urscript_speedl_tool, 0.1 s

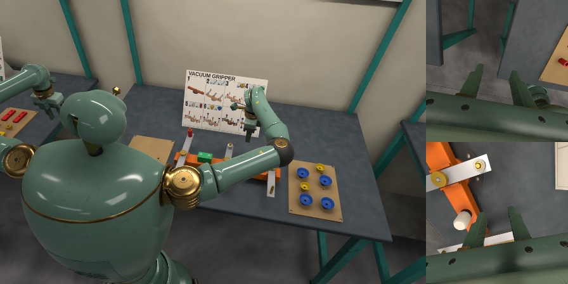R 183 843 849, 1 100 0, 26 0 97, 37. L -640 777 872, 0 100 0, 98 0 -18, 45. Base. Camera 1019, 2 72 69, 100 -3 0

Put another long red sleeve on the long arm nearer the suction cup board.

speedl(in_tool([0.227, -0.068, 0.025, 0.00, 0.01, -0.18]), a=5) # right
rq_move(170) # right
speedl(in_tool([0.000, 0.000, 0.000, 0.00, 0.00, 0.00]), a=5) # left
rq_move(151) # left
set_base([0.000, 0.000, 0.00])
